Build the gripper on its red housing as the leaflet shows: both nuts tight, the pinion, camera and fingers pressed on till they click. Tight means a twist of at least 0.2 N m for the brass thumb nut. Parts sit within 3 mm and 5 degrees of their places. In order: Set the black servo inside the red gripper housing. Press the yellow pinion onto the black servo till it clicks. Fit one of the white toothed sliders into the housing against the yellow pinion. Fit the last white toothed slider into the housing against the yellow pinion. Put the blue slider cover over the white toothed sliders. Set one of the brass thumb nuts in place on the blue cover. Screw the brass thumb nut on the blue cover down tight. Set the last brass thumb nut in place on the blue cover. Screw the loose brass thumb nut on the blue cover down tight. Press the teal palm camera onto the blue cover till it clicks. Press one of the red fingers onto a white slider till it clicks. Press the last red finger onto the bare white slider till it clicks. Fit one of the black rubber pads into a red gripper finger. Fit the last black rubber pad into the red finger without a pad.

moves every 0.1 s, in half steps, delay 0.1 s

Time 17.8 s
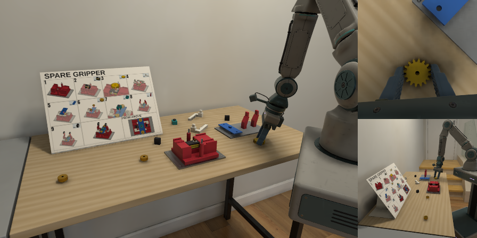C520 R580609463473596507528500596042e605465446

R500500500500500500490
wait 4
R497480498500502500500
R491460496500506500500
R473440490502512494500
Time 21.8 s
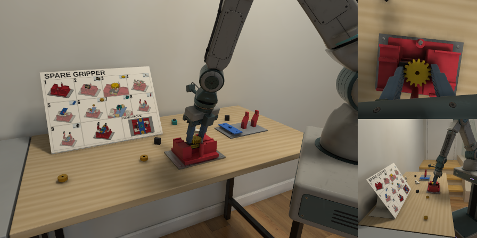C520 R515595436483596523580500560042e552458399

R501494498
R501492498
hold
hold
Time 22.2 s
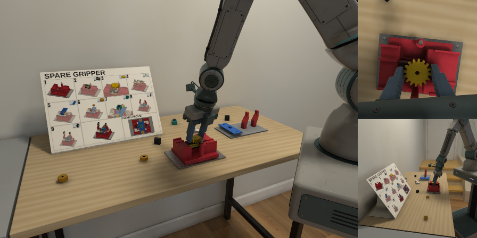C520 R515594436484596522580500560042e553458399

hold
R500504500
R500506500498500499510
hold
R500502500500500500500
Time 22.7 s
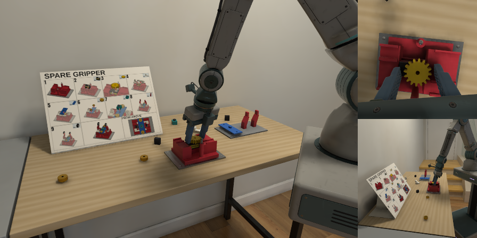C520 R515595436484596522580499560052e553458400

hold
hold
hold
hold
R500482503
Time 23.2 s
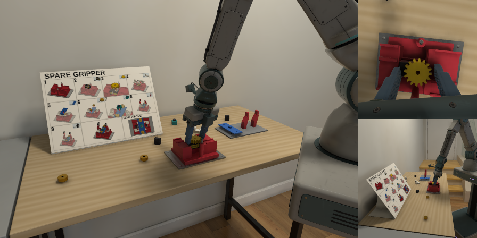C520 R515595436484596522580499560052e553458399

R501466508500498500500
R505458526500494503500
R507462548499488504492
R508472579501482506500
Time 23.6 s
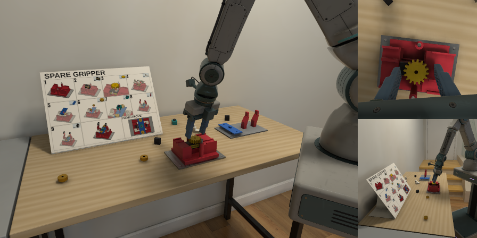C520 R516590438483596522579500561052e558455401

R511480601504476508500
R515492614508474503500
R517500618511474498500
R515510616508474496500
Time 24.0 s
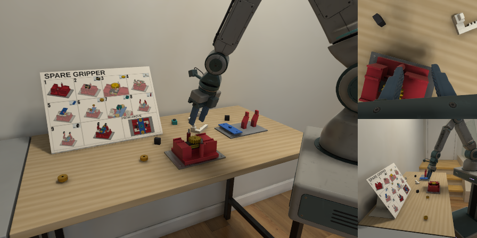C520 R518585456476595521569501573044e570454417

R513520612505474496500
R511534606499476502500
R504544591496476505500
R502546564496484505500
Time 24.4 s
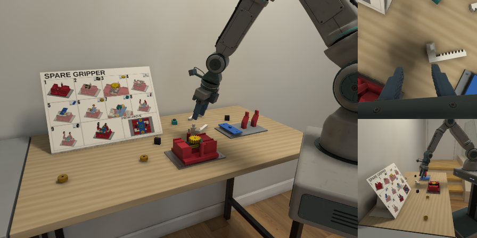C520 R521589478474595520555497584044e579463436

R498542536499492504500
R494526511
hold
hold
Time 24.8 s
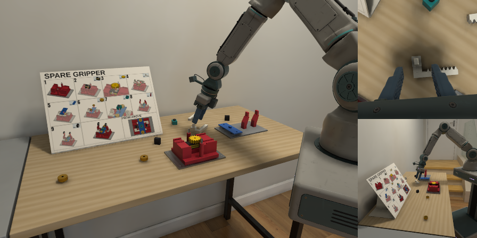C520 R521597488470594516548500588044e584472449

hold
hold
R494514501500498500500
R489528502502498501500
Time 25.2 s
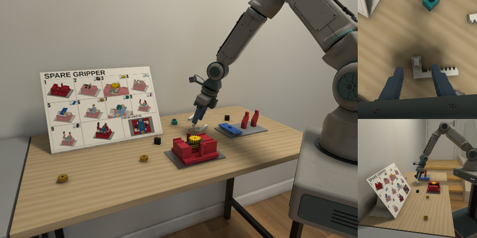C520 R520597488470594516548500588044e583472448

R485538504
R486538505
R489532504
R491526506
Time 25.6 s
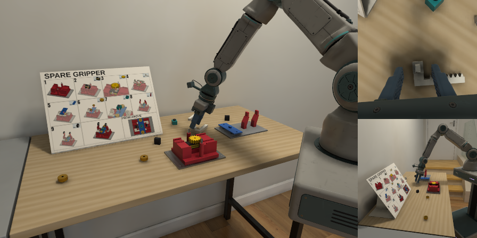C520 R518604488469594517547500588044e579477451

R495514504
hold
hold
R500500500499500502460
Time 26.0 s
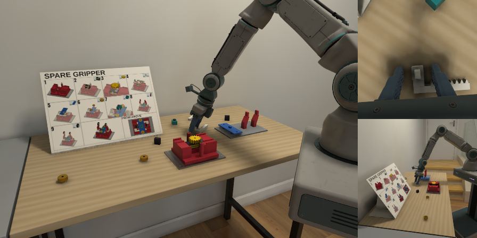C520 R517607489469594517547500588044e577479452

R498500499499500502460
R500500500500500500460
R500498500500500500483
R500500500
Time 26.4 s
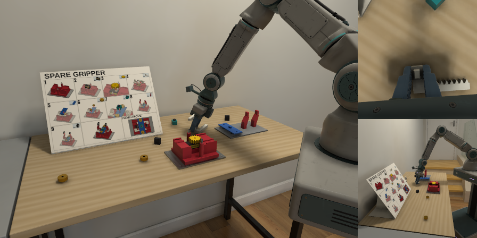C520 R517607489469594516547500588017e577480452

R502500501500500500500
hold
hold
hold
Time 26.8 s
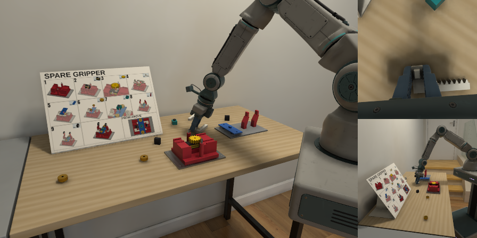C520 R517607489469594516547500588017e577480452

hold
hold
R498478496500502500500
R498456489501506498500
R494432468502516497500
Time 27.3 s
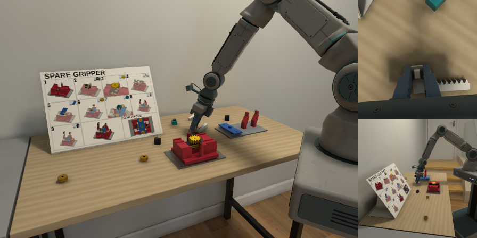C520 R517606489469594517548500588017e577479452

R488424443504524495500
R481426416501532498500
R477434398497534500500
R474448385491534506500
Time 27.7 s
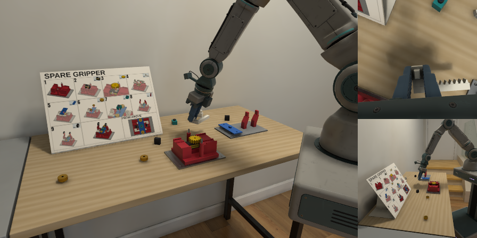C520 R514591476474594523563498578017e571465435

R471458378486534509500
R474470375488534506500e486466412
R475480376494534501500e473474402
R477496388502532494500e457488395
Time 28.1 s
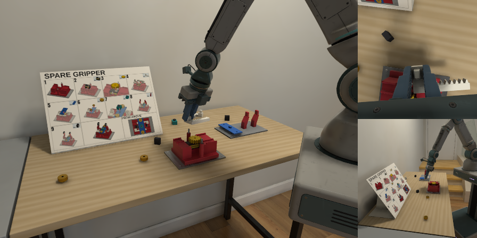C520 R509583452476594522579506561017e566455415

R480506400506530492500e449500394
R485518421508524493500e450510410
R489530444505516496500
R494532468
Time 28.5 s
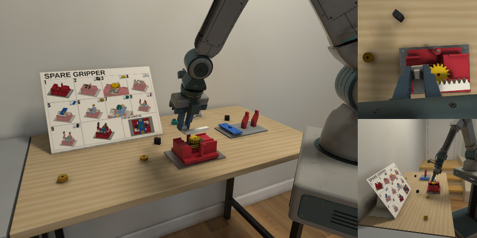C520 R505584433485594530589500545017e557454395

hold
R500504497
hold
hold
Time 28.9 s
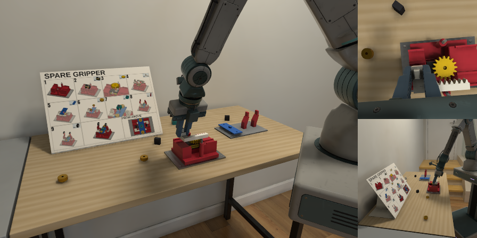C520 R505588431485594530590500543017e552457390

R500510500
R500518500498502499500
R500520500
R499516502
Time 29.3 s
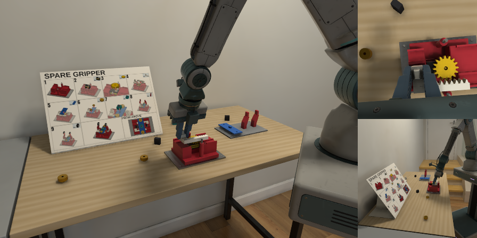C520 R504590431486594530590500543017e551458390

R502518501
R500520500
R500514500
hold
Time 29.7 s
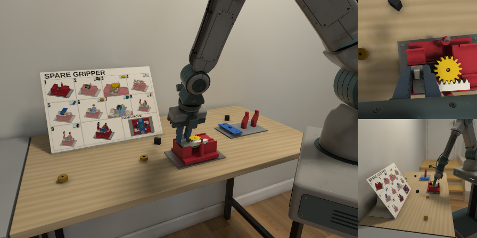C520 R504593431486594530591500542017e547460390

hold
R500504500500500500510
R500502500500500500509
hold
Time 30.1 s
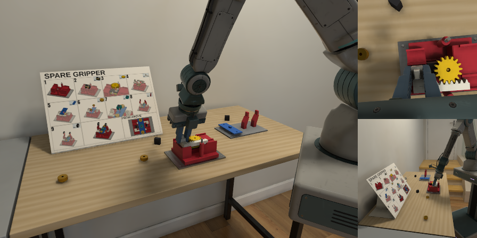C520 R505594431486594530590500543027e547461389

hold
hold
hold
hold
R500482500
